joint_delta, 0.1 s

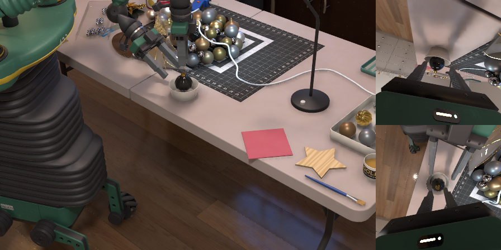R joints -28 62 10 50 -10 69 28, 564 120 876, 0 0 -100, -15 99 0, 32. L joints 41 60 37 140 -10 -54 -42, 512 139 819, 78 -25 -57, 31 95 -1, 67. Torso joints 603. Base. Camera 1124 -1496 1882, -26 76 -60, 95 30 -4

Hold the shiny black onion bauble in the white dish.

R499505493507506489531500 L482510501476512508499500
